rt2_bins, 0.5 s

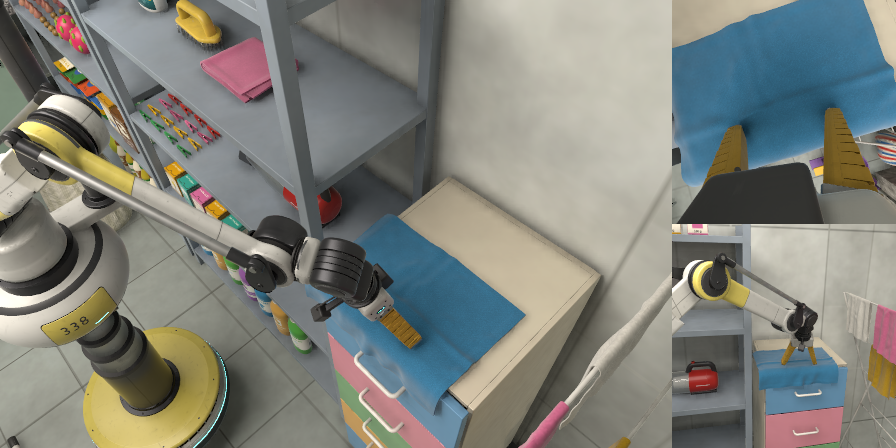R 660 445 1026, 5 37 -93, 99 -14 0, 111. Camera 1016 84 1927, -51 37 -78, 67 74 -8

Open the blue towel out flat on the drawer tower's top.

0 127 128 128 128 128 128 1
